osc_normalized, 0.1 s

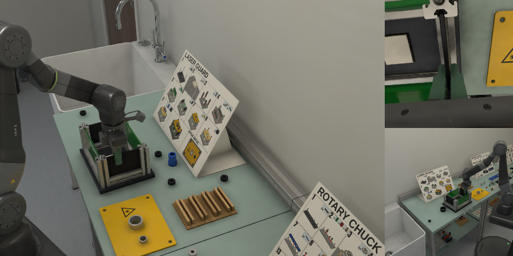R 458 0 982, 0 0 -100, -34 -94 0, 4. Base. Camera -224 -1004 1923, 59 58 -57, 69 -72 -1

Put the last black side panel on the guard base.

[0.000, 0.000, 0.000, 0.001, -0.004, 0.001, 0.59, 0.000, 0.000, 0.000]
